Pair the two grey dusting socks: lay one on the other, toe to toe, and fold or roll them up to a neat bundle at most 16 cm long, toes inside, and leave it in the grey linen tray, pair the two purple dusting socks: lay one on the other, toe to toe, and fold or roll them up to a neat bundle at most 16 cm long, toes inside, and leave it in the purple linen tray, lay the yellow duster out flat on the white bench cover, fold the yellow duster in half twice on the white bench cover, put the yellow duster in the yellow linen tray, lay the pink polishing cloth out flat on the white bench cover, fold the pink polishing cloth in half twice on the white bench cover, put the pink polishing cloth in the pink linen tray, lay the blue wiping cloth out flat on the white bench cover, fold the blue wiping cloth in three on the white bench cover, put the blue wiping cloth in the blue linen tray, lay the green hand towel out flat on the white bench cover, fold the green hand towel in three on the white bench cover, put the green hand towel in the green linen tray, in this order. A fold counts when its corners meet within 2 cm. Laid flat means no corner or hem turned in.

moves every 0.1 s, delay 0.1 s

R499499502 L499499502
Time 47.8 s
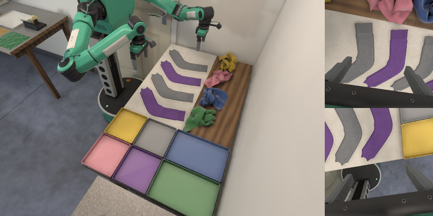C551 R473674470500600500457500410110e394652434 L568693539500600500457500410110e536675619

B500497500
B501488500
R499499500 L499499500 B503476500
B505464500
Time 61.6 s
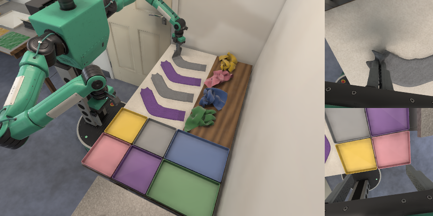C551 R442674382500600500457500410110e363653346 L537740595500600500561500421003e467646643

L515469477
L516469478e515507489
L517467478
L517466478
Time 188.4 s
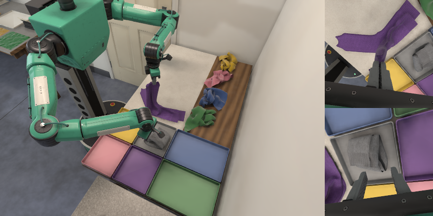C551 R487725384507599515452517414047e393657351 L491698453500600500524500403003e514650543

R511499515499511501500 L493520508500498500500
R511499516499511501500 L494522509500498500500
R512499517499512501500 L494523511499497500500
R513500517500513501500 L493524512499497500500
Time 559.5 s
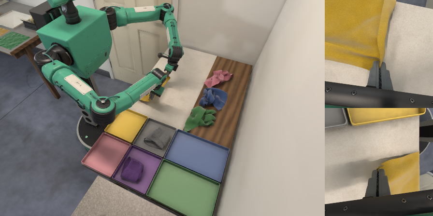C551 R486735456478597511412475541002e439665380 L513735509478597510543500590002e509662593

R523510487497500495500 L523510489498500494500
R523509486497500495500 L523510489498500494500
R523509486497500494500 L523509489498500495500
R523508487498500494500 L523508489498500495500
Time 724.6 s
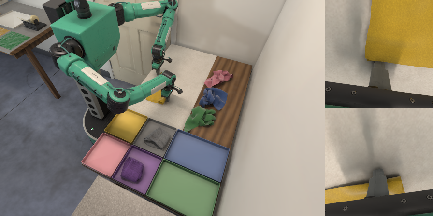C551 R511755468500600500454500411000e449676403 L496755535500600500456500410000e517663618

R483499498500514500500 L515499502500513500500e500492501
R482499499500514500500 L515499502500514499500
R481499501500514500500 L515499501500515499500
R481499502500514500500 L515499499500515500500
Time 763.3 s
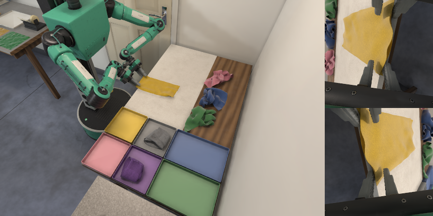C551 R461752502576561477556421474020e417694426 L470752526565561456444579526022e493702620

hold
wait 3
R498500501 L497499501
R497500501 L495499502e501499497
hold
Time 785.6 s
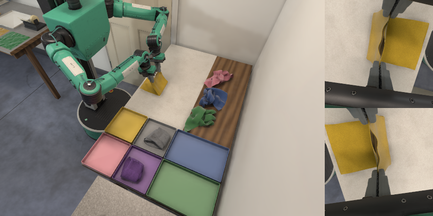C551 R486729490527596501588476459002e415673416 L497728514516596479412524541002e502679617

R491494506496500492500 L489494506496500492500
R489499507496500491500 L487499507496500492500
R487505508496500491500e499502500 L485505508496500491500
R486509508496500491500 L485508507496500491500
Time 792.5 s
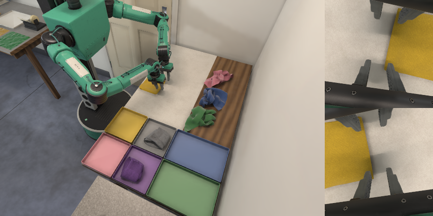C551 R502745485518598505590486458031e421681424 L513745507508598483410514542034e500687609

R507521495 L509521498
R500517498 L501518500e498506497
R495510501 L495510502
R492504503500500500503 L492503503
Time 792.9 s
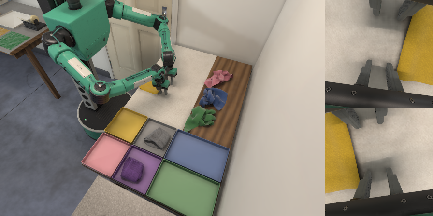C551 R506753483518598505590486458031e421685426 L516752506507598484410514542030e500689607

R491500504 L491500504
R490499504500500500496 L491499504
R490500504 L492499504
R491500504 L492500504
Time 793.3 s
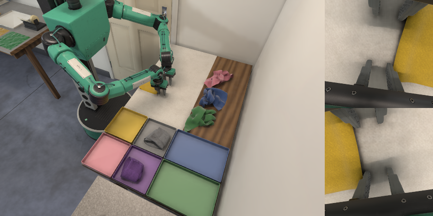C551 R502754484518598505590486458034e420685425 L513753507508598483410514542030e499689609

R492500504 L493500503
R493500504 L493499503
R495500503
hold
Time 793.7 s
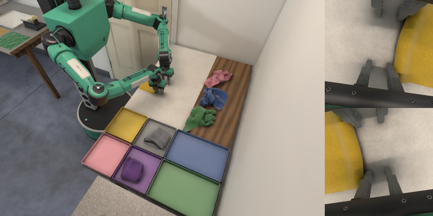C551 R500754486518598505590485458030e419686424 L511754509508598484410514542030e499690610

hold
hold
R496500501 L497499502
R494500502 L494500503
R492500503 L493500504
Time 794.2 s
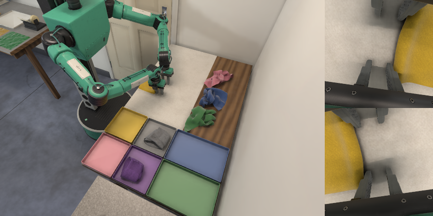C551 R499754486518598505590486458030e419686423 L510753509508598484410514542030e499690611

R492500504 L493499504
R492500504 L493499503
R492500504 L493499503
R492500504 L493499503
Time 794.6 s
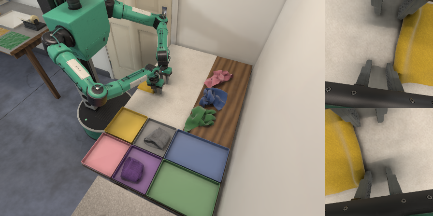C551 R496754487518598505590486458030e418686423 L507754510508598483410514542030e499690612

R493500503 L494499502
L496499501
L498499501
hold
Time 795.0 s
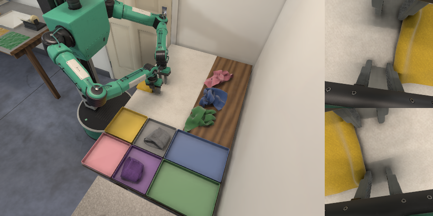C551 R494754488518598505590486458030e417687422 L505754511508598483410514542030e499691613

hold
R497500501 L497499501
R495499502 L496499502
R495499503 L495499502
R496499502 L496499502
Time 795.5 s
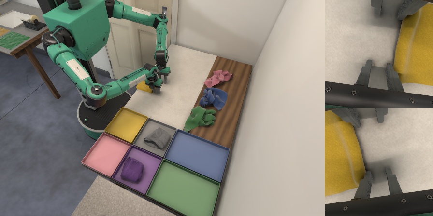C551 R493754488518598505590486458030e417687422 L505754512508598484410514542030e499691613

hold
hold
hold
R503499499e504496502 L502498498
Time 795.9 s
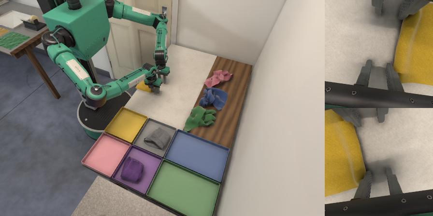C551 R492754489518598505590486458030e416687422 L504754512508598484410514542030e499691614

R507499497 L505497497
R510496495 L509494495
R510491495500500500504 L510491495500500500505
R505486497 L505486496
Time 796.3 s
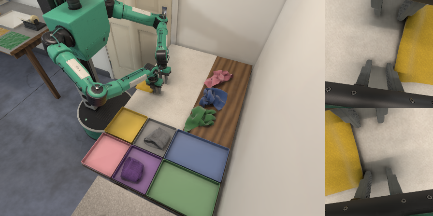C551 R496753487518598505590486458030e418685422 L507752511508598484410514542030e499690613

R498481501 L497482500
R491479505499500498500 L489480503499500498500
R487480507498500496500 L485480506498500496500
R483483509496500493500 L482481508496500493500e501492512
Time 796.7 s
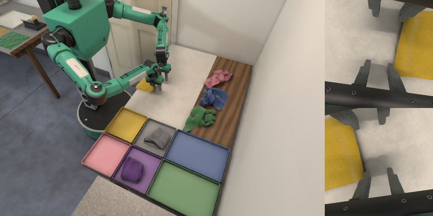C551 R494745489521598504589483458034e417681421 L504744511510598482411517542035e500687614

R480485510495500490500 L479483509495500490500
R476487512494500488505 L476486510494500488505
R474489513494500487504 L474490511494500487504
R472492514493500486500 L473493512494500486500
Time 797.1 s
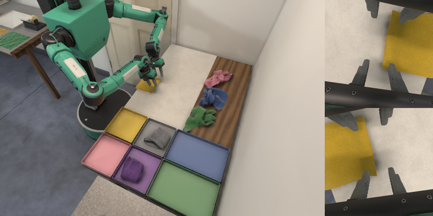C551 R485739493536593496585465460038e414680418 L495738515526593474415535539039e499685620

R472494514493500486500 L472495513494500486500
R470497515493500486500 L471497514493500485500
R469498515493500485503 L470499514493500485503
R468501515493500485500e504513508 L468502513493500485500
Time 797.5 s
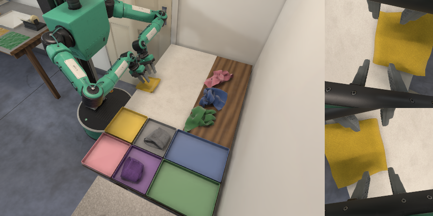C551 R474738498553584488577447464038e414682418 L485737520543584467423553536039e498688623

R469503514493500485500 L469503513493500485500
R469505514493500485500 L469506514493500485500
R471507513492500486504 L471508514494500485503
R473511513493500486500 L473511513494500486500e490524495
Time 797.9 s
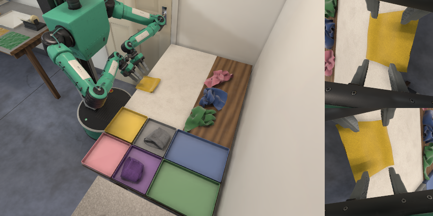C551 R461739504570569481563428470045e416689422 L472739526559569459437572529045e495697623

R476514512493500486500 L476513512493500486500e489523496
R480517509494500487500 L481517511494500487500e488522498
R485519506494500488503 L485520509494500487504e488521499
R492521502495500489500e496523512 L493521505495500488500
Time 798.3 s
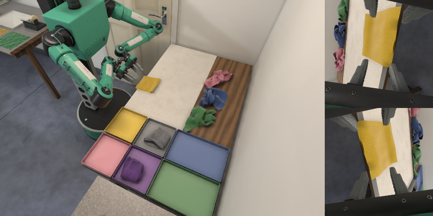C551 R452747509583550475546414479048e419702433 L463747531572550453454586521049e489710621

R498522499495500490500e488525506 L499521501495500490500
R502521497497500493500e481524499 L504520498497500493500
R504517496498500497500e480518495 L505517497
R503510497e487510495 L504510498
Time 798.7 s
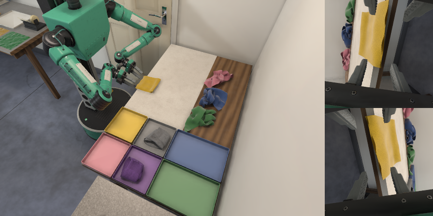C551 R452755508587540472537409483048e412711434 L464755531577540451463591517049e486714621

R501503499500500500505 L501503500500500500504
hold
R499499500500500500497 L499499500
hold
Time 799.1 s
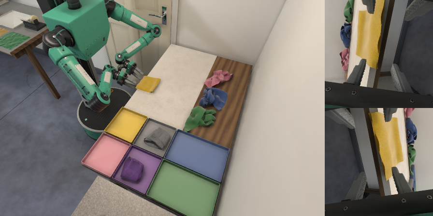C551 R453756508587540472537409483053e411712433 L464756531577540451463591517053e486714621

hold
hold
R506498494e492500491 L506499494
R514496488e485500485 L514499488500500500503
R518496486 L518499487
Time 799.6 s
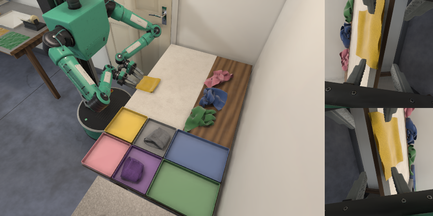C551 R455756506587540472537409483050e408712430 L466756529577540451463591517054e487713620

R517496490500500499503 L517499490500500500492
R512496494 L512498495
R507495497500500500492 L506496497500500500494
R502494499 L501494500
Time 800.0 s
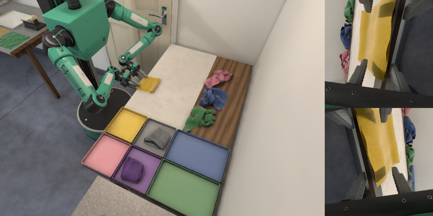C551 R461755502587540472536408483053e408710428 L472756525577540451463591517044e488710620

R500494500500500500483 L499493500500500500492
R498495501 L497494501
R498495501500500500478 L496494502500500500492
R497496501 L495494502
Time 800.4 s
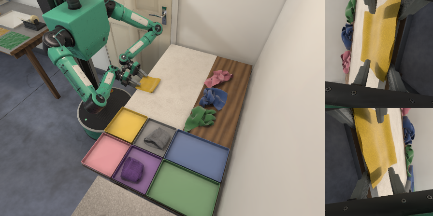C551 R461753502587540472537409483028e408709428 L472754526577541451463591517028e489710621

R497497501500500500494 L495494502500500500492
R497499501 L495497501
R497499502 L496499501
hold
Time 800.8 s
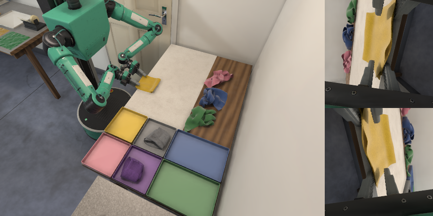C551 R461752502587540472537409483022e408710428 L470752526577541451463591517020e488710621

L499499501
hold
hold
R499501500500500500493 L498500501500500499494
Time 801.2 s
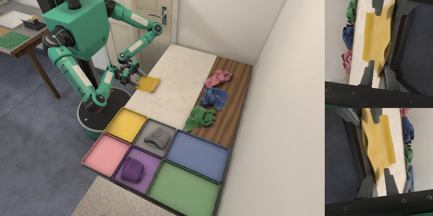C551 R460752503587540472537409483022e408710428 L470752526577541451463591517020e488710621

R498502501500500500488 L497502501500500499490e501499498
R497503501 L497503501e501499498
R497503500500500499497 L498502500500500500497
R498503500 L498502500
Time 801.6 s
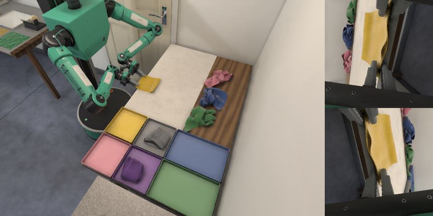C551 R460753503587540472537409483004e408710428 L470753527577540451463591517004e488710620

R498502501 L498501500
L498501501
hold
hold
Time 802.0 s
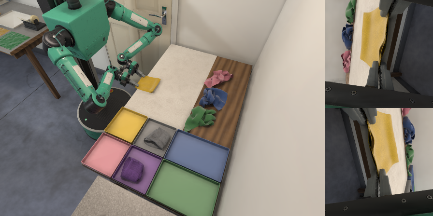C551 R459754503587540472536408483005e407711428 L469754527577540451463591517004e488711620

R499500500500500500495 L499499500500500500495
hold
L499500500
R499501501
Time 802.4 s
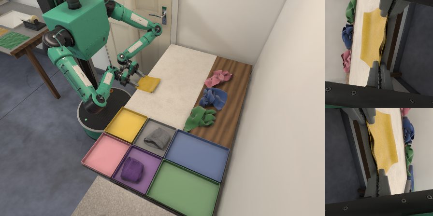C551 R459754503588539472536408483003e407711428 L469754527577540451463591517003e488711620

hold
hold
R499497501502499504500 L500495500501500503500
R500492501503499507500 L501490499502500506500
R501487500504500508500e504488493 L502486498504500508500
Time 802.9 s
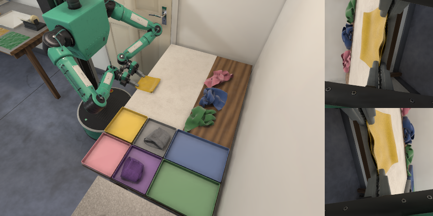C551 R459753503586542473539410482003e407710427 L470753527576542451461590518003e489709621

R502484499504500508500 L503484498504500508500
R503481498505500510500 L505482498505500509500
R504479498505500512500 L506481498505500511500e511478502
R505476497506500512500 L506479496506500513500
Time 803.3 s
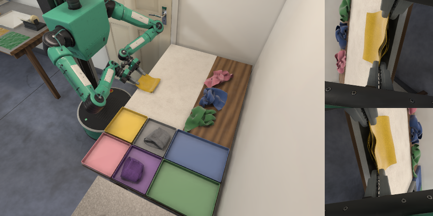C551 R461747503581554475549416477003e408706425 L471747526571553454452584523003e491705621

R505475496506500513500 L507477496506500513500
R507475495507500514500 L509476495507500514500
R510476495507500515500 L511475495507500515500
R514475493507500515500 L513475494507500516500
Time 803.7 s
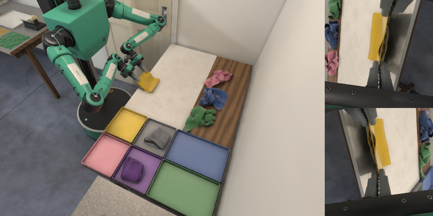C551 R463738501569570481564429471003e409698421 L474738524559569459437572530003e496696622

R516476493507500515500e504474491 L515477494508500516500
R517477493508500515500 L517477493508500516500
R517479492508500515500 L517478492507500515500
R518480491507500515500 L518479491507500515500
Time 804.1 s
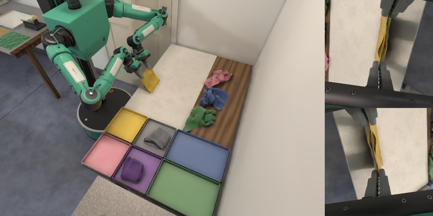C551 R470728498552585489577448464003e411688417 L481728521542585468423552536003e499684622

R519481492507500514500 L518481490507500514500
R519483492506500513500 L517482491506500513500
R517484493506500512500 L516483492505500512500
R515483494505500511500 L515483493505500511500
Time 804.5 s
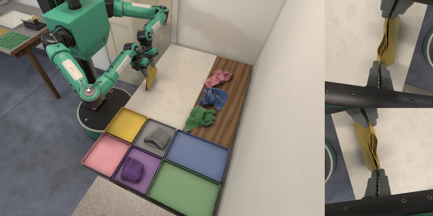C551 R479720494531595499587471460003e414680417 L490720517521595477413529541003e502676618

R512483494505500510500 L513483494505500510500
R510485494504500508500 L511484495504500509500
R509486495503500507500 L509486496503500507500
R507487496503500506500 L507487496503500506500e502491491
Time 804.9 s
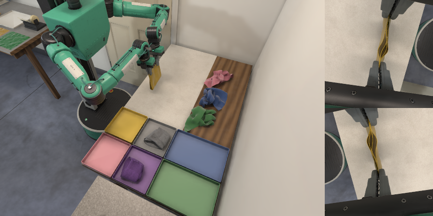C551 R484714492519598505590485458003e416678419 L495714515508598483410515542003e503673615

R506488497502500505500 L506489497503500505500
R502493498501500503500 L503493498
hold
hold
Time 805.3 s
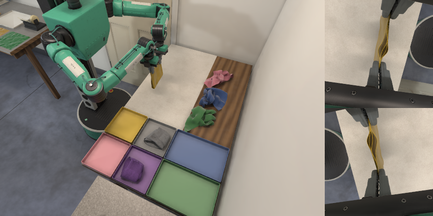C551 R487710490511599508591493458003e418675420 L498710513501599486410507542003e503670612

hold
hold
hold
hold
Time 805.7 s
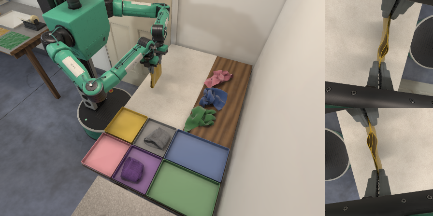C551 R487710491512599508591493458003e418675420 L498710513502599486410507542003e503670612

hold
hold
hold
B500497500
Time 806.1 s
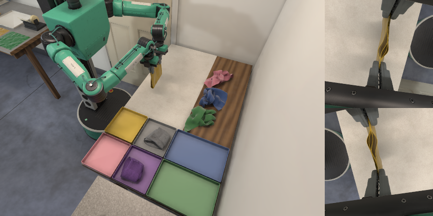C551 R487710491512599508590493458003e418675420 L498710513502599486410507542003e503670612

B500489500
R499499499 B501478500
B502467500
B502457500
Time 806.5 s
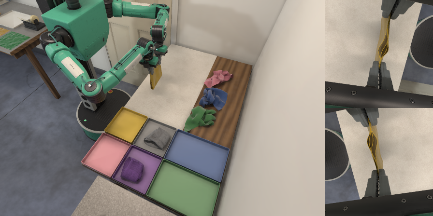C551 R485710487511599507591493458003e417675416 L497710510501599486410507542003e502670608

B502448500
B502441501
B503435501
B503432500
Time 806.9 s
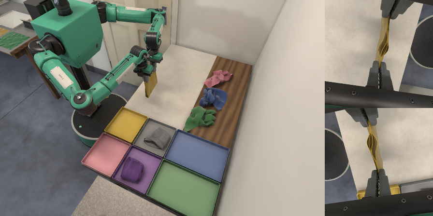C551 R477710468512599508591493458003e408675397 L488710490502599486410507542003e494670589

B503429500
B503431500
B503433500
B503437500
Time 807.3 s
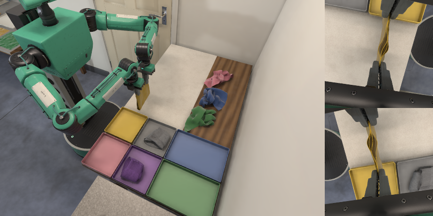C551 R466710441512599508591493458003e398675370 L477710464502599486410507542003e482670563

B502443500
B502452500
B502461500
B501471500
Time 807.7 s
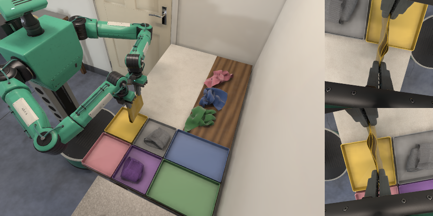C551 R456710416512599508591493458003e387675345 L466710439502599487410507542003e472670537

L501499503 B501482500
B500492500
hold
hold
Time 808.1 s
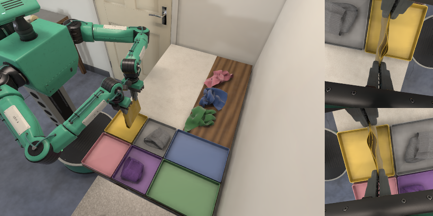C551 R453710410512599508591493458003e385675340 L464710433502599486410507542003e470670533

hold
hold
hold
hold
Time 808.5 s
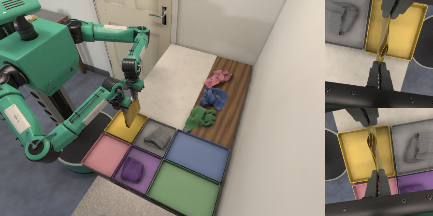C551 R453710411512599508591493458003e385675340 L464710434502599486410507542003e470670533

hold
hold
R500501497 L500500497
R501502493 L501502493
R501504489 L502504490
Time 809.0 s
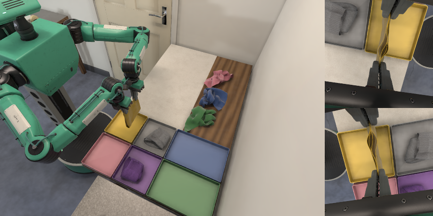C551 R453710411512599508591493458003e385675340 L464710434502599486410507542003e470670533

R501504488 L503505490
R502505488 L502506489
R503505488500501500500 L502507488
R503508488 L503510488
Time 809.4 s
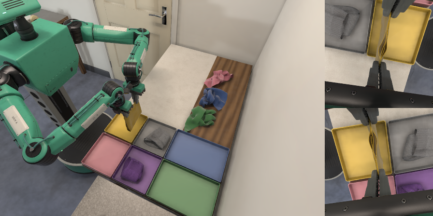C551 R455712406512599508591493458003e382676338 L466712429501599486410507542003e470671529

R503511488500500499500 L504512489499501499500
R503514489499500498500 L503515490
R501515491499500497500 L502516492498500497500
R498516495498500495500 L497515496497500495500
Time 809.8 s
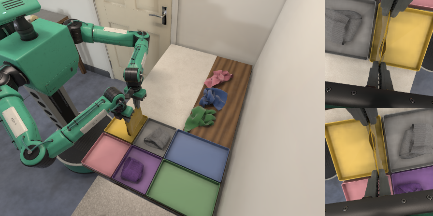C551 R456718400513599507590491458003e379679336 L468718424502599485410508543003e469675524

R494515499497500493500 L493514501497500493500
R489513504496500492500 L488512506496500491500
R485512508495500491500 L485510508495500491500
R483510509496500491500 L483509510496500491500
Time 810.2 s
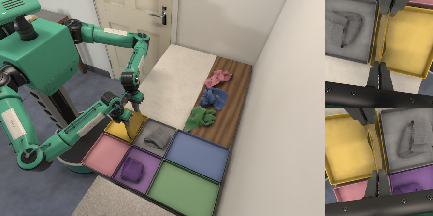C551 R454723400522598504589482458003e376682335 L465724424512597481411519542003e469677526

R481508509496500491500 L482509510496500492500
R482510508496500492500 L483510509496500492500
R483511508496500492500 L484511508497500492500
R484511507496500492500 L485511508497500491500e498506504
